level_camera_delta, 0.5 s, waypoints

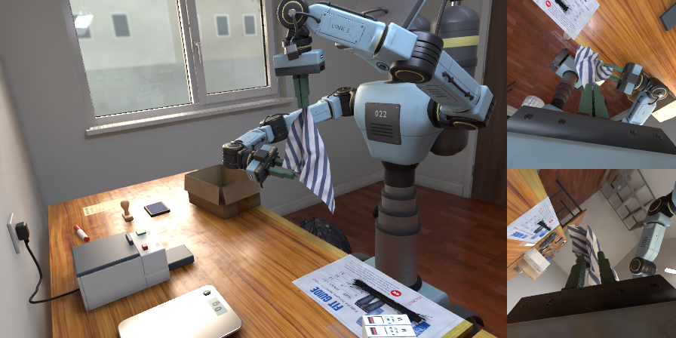R 84 300 917, 82 15 -55, 55 -46 70, 23. L 116 103 860, 7 99 12, -88 0 48, 2. Camera 510, -3 30 96, 100 9 0

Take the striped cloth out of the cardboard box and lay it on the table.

R500500500500500500489 L500500500500500500498
